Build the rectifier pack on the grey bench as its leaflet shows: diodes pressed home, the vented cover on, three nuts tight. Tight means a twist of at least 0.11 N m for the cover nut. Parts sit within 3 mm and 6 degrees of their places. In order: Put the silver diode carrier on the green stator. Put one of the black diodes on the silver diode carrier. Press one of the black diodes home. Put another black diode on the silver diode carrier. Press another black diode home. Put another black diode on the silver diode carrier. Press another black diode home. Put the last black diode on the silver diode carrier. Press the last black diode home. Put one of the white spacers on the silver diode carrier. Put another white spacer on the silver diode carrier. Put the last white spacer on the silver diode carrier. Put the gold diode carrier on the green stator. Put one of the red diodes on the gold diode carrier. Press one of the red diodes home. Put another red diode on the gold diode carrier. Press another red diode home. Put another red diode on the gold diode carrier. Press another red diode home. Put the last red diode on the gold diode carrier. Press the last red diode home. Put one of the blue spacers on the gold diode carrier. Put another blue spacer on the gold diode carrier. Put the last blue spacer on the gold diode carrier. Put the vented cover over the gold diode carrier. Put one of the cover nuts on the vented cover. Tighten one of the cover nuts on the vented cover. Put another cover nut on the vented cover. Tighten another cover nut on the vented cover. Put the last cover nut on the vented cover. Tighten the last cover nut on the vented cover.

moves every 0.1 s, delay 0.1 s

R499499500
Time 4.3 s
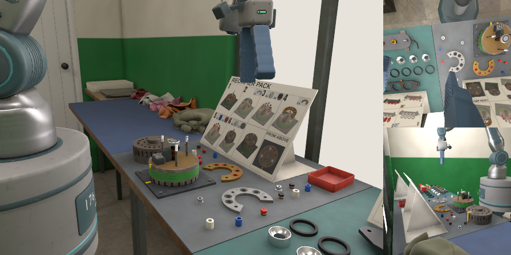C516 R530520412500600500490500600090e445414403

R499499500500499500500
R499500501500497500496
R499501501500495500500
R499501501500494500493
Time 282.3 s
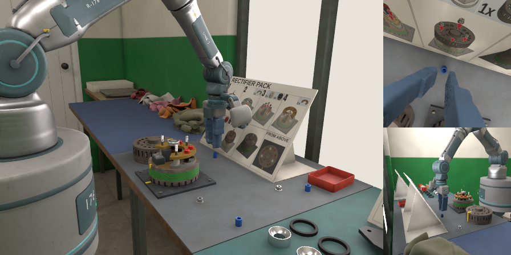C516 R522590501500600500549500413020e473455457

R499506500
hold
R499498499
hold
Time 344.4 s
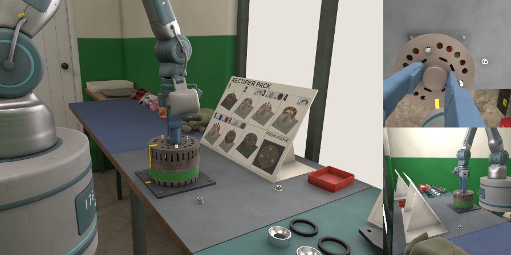C516 R489570455502600496520496402043e451422431

hold
hold
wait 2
R499499499500500500514
R499499499500500500505
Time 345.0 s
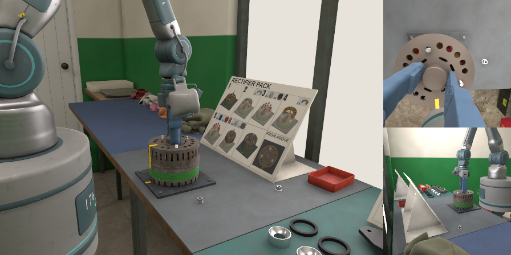C516 R489570455502600496519496402043e451422430

hold
hold
hold
hold
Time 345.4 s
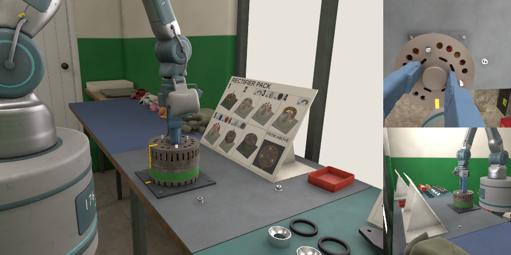C516 R489570455501600496519496402048e451422431

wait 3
R499498499
R499496498
R499492498
R499489499
R499487499
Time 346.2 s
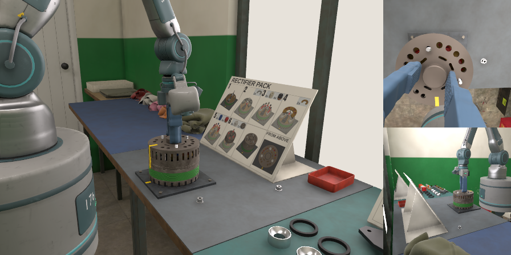C516 R489568455502600496520496402048e450421430

R499487500
R499490499
hold
hold
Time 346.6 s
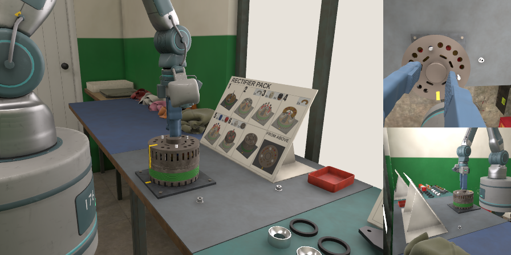C516 R489564455502600496520496402048e447419427

hold
R500495497
R502492495500502500500
R504493491499505500500
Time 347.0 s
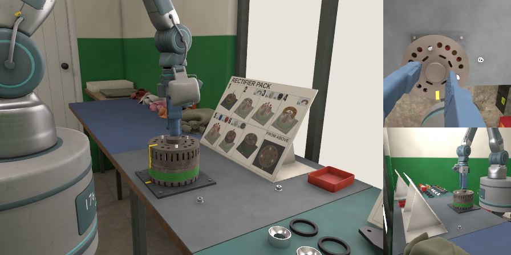C516 R489563454501600496519496402048e447418427

R506495487498508499500
R507497483498510499500
R508498480498512500496
R511501476498513500500
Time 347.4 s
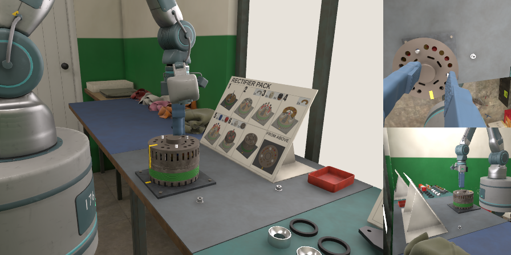C516 R492561449501600493507493400048e447418424

R513505474497514500471
R513510472497515500500
R513514472497516500500
R513519473497517500500
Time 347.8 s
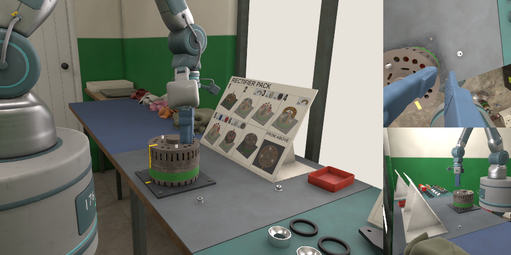C516 R497565438499599490485490402019e452419422

R513523474496518500500
R511526477496518501500
R509527480497517501500
R506527484497515501500
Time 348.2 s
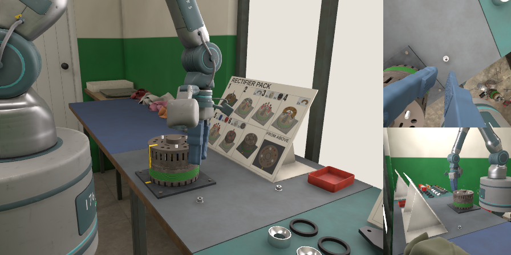C516 R503575427494599486460485410019e464426421

R504526488498514500500
R503523493498513500500
R501521496498512501500
R500517498498511501500
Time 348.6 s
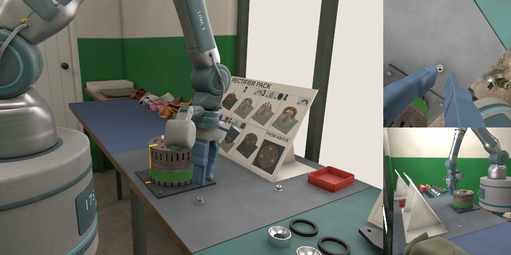C516 R505586423489598485442481420019e475435421

R498514498499510501500
R498511499499506500500
R499509499500503500500
R499505500
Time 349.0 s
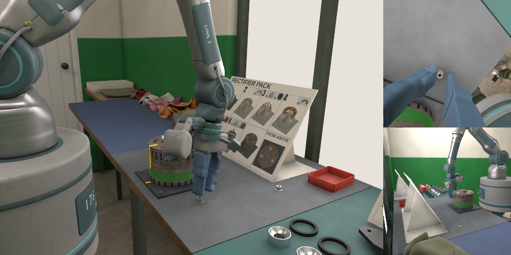C516 R505593423486598484434479428019e481440422

hold
hold
hold
R500500499
R500502499
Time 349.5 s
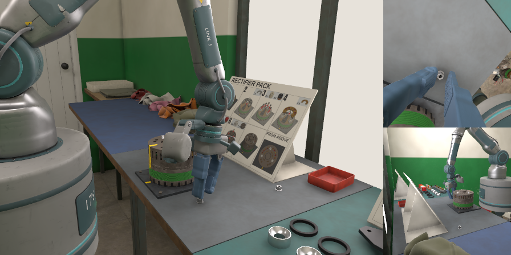C516 R505594423486598485433479429019e482442422

R500503499
R500504499
R500505499
R499506499
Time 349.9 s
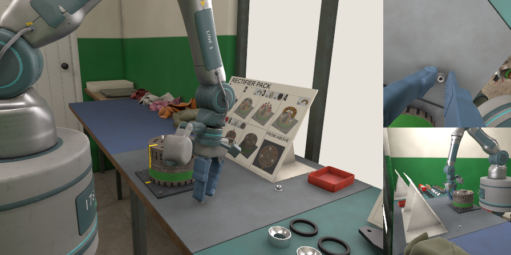C516 R505596422486598485433479428019e483443422

R499505499
R500504500
R500503500
R499502500
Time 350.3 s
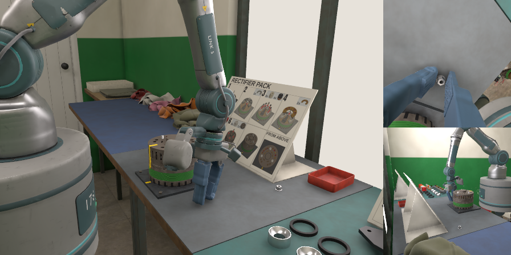C516 R505598422486598485433479429019e485445423

hold
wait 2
R500500500
R500500500500500500494
hold
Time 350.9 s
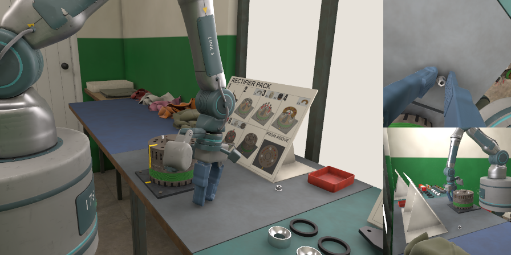C516 R505599423486598485433479428019e485446423

hold
hold
hold
hold
R499499500500500499493
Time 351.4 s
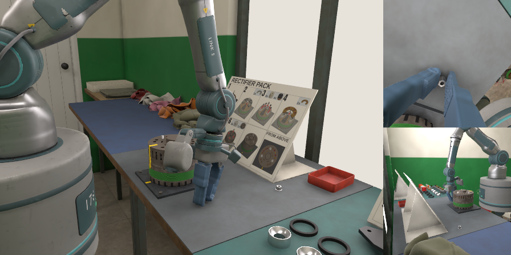C516 R505599423486598485433479429014e485446423

R499499500500500499493
hold
hold
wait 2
R500493499
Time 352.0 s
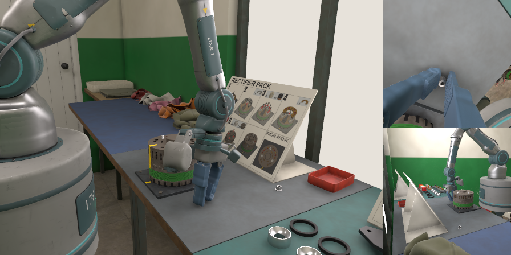C516 R505599423487598485433480429013e485446423

R500487499
R499482499500499501500
R498479500499498501500
R498475501
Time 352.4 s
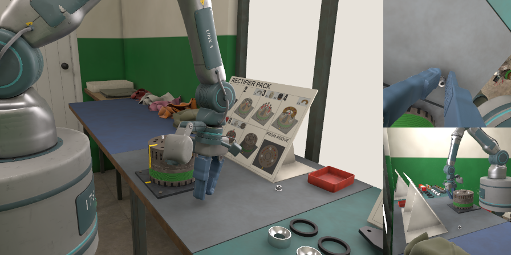C516 R506594423486598485434479428013e483442423

R497470503500498500500
R494464506500498501500
R491461510499498501500
R489461514499498501500
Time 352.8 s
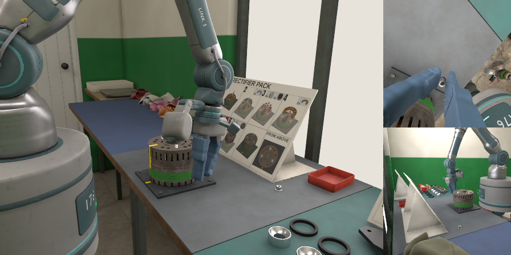C516 R504580425486598483436478426013e474434421

R487462518499497501500
R485466521500497501500
R482472524500498502500
R482482525500498502500
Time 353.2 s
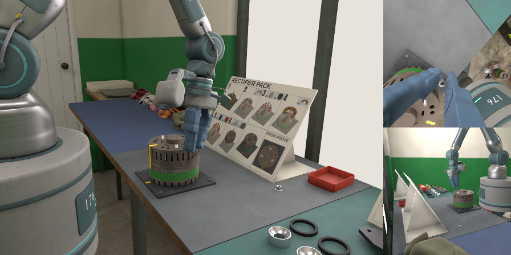C516 R498565433486597482439477424013e461424422

R483491524500498501500
R485499520500498501500
R487503515
R491507510500499501500
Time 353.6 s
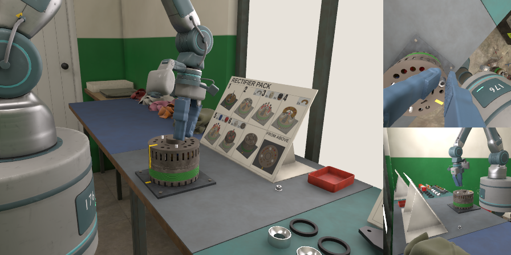C516 R492563443485597480442475422013e455422427

R495508505
R498505502
hold
hold
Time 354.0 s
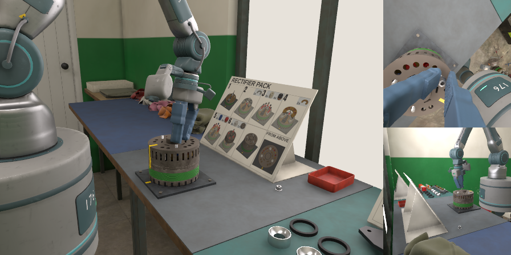C516 R490565445485597480442475422013e456424430

hold
hold
R499500499
R499501498500500499500
R499501498
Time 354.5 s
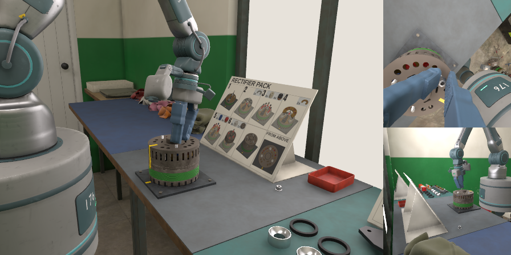C516 R490566445485597480442475422013e456424430

R498501498501499499500
R498502498
hold
hold
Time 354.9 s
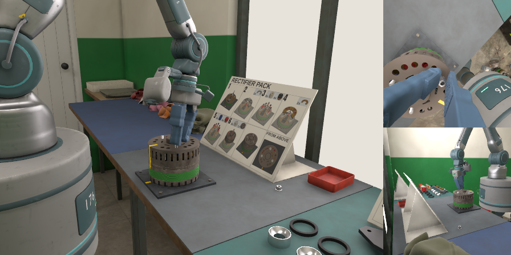C516 R490567445486597481443476422013e456424430

R499499499
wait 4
R499500499
hold
hold
